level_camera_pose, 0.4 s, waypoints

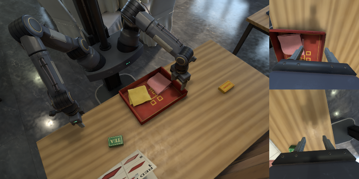R -356 810 350, 1 100 0, -34 0 94, 60. L 188 797 556, 0 100 0, 52 0 -85, 76. Base. Camera 1706, -7 83 55, 100 8 0
R411703337501600500466500594060 L547699389500600500552500415076 B500500500

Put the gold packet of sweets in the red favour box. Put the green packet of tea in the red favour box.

R403703338 B516523501
